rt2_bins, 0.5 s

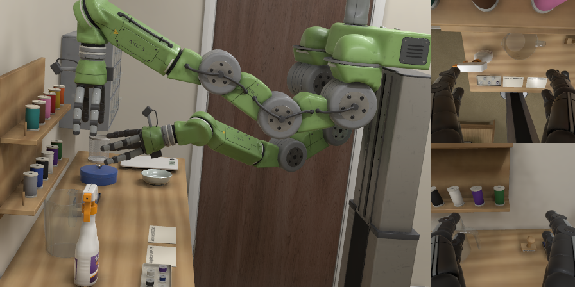R 650 -49 231, 96 0 -29, 0 -100 1, 126, tips 19 -74 147, 18 74 147, -18 74 147, -18 -74 147. L 681 198 345, 0 0 -100, 0 -100 0, 126, tips 18 74 147, 18 -74 147, -18 -74 147, -18 74 147. Camera 513 1652 645, -9 -97 -22, -99 7 9

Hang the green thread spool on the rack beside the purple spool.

1 128 128 128 128 128 128 0 128 128 128 128 128 128 128 128 128 128 128 128 128 128 128 128 128 128 0 128 128 128 128 128 128 128 128 128 128 128 128
